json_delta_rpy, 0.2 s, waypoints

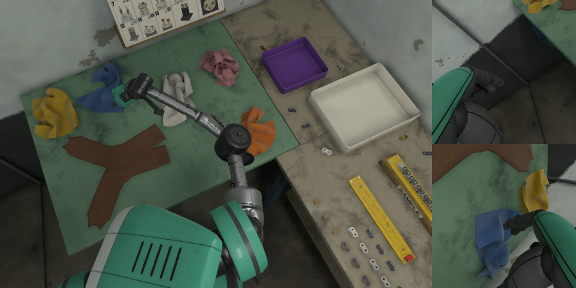R 698 -105 980, 67 -28 -69, -4 91 -40, 96, tips 15 -12 123, 23 106 124, 6 106 125, -10 40 66, -21 39 60. L 317 474 1049, 0 0 -100, -100 0 0, 96, tips 15 12 123, 21 -106 124, 4 -106 125, -13 -107 122, -28 -104 102. Base. Camera -27 -108 2042, 35 -16 -92, -43 -90 0

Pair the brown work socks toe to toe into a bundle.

{"right": {"position": {"x": -31.9, "y": -11.0, "z": -28.3}, "rotation": {"roll": 6.0, "pitch": 17.3, "yaw": -2.2}, "thumb": {"thumb_x": -0.2, "thumb_y": 0.3, "thumb_z": 0.1}, "middle": {"middle_x": -0.5, "middle_y": 0.0, "middle_z": 0.0}, "ring": {"ring_x": 0.0, "ring_y": -0.8, "ring_z": 0.8}, "little": {"little_x": 0.7, "little_y": -0.2, "little_z": 0.2}}, "left": {"position": {"x": -0.2, "y": 0.0, "z": 0.2}}, "base": {"forward": 0.1, "left": 0.1, "turn_left": 0.0}}
